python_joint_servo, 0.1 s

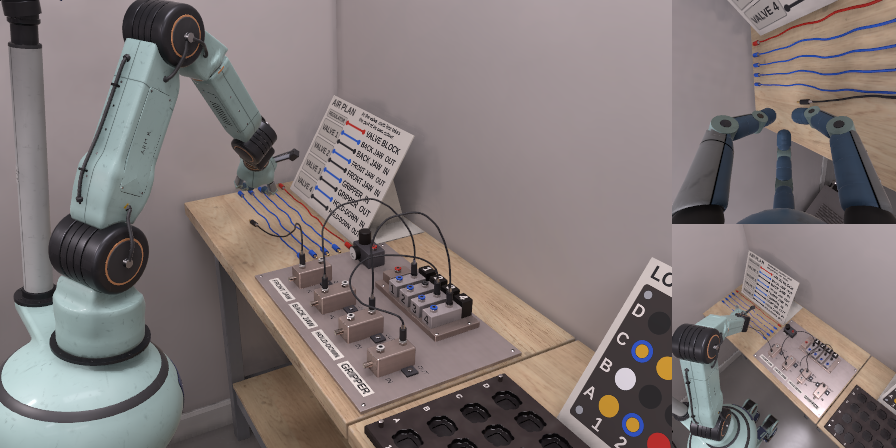R joints -23 16 120 -83 -24 -113, 449 316 134, 36 63 -69, -56 -44 -70, 22, tips 0 -19 146, 16 9 147, -17 10 147. Torso joints 255. Camera -279 -1015 755, 53 73 -44, 81 -59 -2
arm.servo_j([-0.397, 0.280, 2.099, -1.442, -0.423, -1.977])
arm.gripper.move(0.022)
arm.move_thumb(0.000, -0.019, 0.146)
arm.move_index(0.016, 0.009, 0.147)
arm.move_middle(-0.017, 0.010, 0.147)
torso.move(0.255)

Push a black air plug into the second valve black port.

arm.servo_j([-0.387, 0.328, 2.054, -1.509, -0.480, -2.015])
arm.gripper.move(0.023)
arm.move_thumb(0.000, -0.019, 0.147)
arm.move_index(0.017, 0.010, 0.147)
